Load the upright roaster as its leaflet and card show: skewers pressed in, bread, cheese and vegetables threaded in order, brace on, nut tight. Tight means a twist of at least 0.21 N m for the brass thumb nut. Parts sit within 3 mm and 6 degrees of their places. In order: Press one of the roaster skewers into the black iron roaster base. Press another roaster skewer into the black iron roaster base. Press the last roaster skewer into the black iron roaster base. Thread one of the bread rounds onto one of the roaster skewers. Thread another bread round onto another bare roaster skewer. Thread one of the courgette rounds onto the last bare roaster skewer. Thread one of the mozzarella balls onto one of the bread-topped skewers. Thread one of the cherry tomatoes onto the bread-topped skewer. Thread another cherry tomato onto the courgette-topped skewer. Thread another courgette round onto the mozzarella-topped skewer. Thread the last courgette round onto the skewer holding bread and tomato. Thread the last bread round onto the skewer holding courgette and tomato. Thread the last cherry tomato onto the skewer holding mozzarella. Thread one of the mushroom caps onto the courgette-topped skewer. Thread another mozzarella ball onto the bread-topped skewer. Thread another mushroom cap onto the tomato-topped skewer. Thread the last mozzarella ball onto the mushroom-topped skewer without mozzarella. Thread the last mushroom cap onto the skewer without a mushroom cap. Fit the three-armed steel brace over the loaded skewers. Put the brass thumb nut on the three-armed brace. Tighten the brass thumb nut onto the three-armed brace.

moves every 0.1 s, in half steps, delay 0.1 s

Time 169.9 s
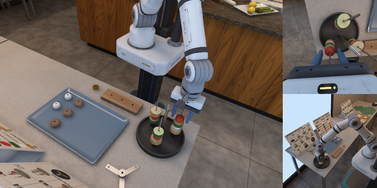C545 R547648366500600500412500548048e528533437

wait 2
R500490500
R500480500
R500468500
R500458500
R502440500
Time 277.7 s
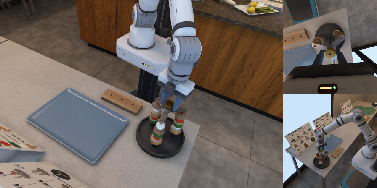C545 R533630365499600500586501450042e519525444

R500498500500444500500
R500498500500456500500
R500498500500468500500
R500498500500478500500
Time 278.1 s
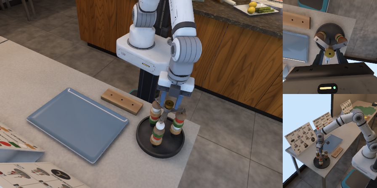C545 R533630365499600500598501482042e519525444

hold
hold
R500500500
R500500500500500500496
hold
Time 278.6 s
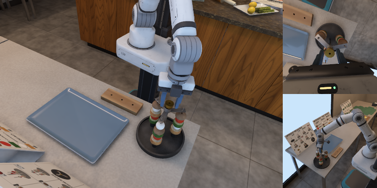C545 R533630365499600500600501492042e519525444

hold
R500500500500500500496
hold
R500500500500500500496
